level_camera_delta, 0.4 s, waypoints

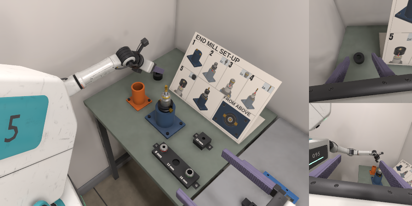R 102 500 230, -65 7 76, 76 1 65, 128. L -8 816 918, 43 72 55, 79 0 -61, 74. Camera 918, -1 76 65, 100 1 0

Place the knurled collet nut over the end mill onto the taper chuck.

R500500500500500500500 L515581539500498501500
